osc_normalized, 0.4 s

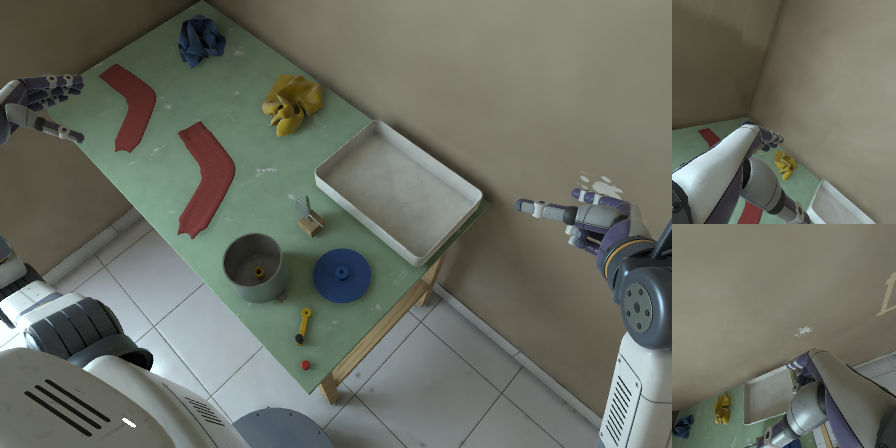R 630 -127 557, 10 87 -48, 85 -33 -42, 72, tips 15 -12 123, 16 105 124, 6 44 76, -10 40 69, -22 38 66. L 285 550 504, 77 -42 -48, -53 -84 -10, 96, tips 15 12 123, 21 -106 124, 4 -106 125, -13 -107 122, -28 -104 102. Camera 237 -156 1064, 30 36 -88, 71 -71 -5

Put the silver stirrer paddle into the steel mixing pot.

[-0.020, 0.113, -0.119, 0.017, -0.035, 0.014, -0.35, 0.001, 0.029, 0.006, -0.001, -0.027, 0.004, 0.000, 0.000, 0.000, 0.001, 0.007, -0.005, 0.004, 0.005, -0.029, 0.000, 0.000, 0.000, 0.000, 0.000, 0.000, -1.00, 0.000, 0.000, 0.000, 0.000, 0.000, 0.000, 0.000, 0.000, 0.000, 0.000, 0.000, 0.000, 0.000, 0.000, 0.000]
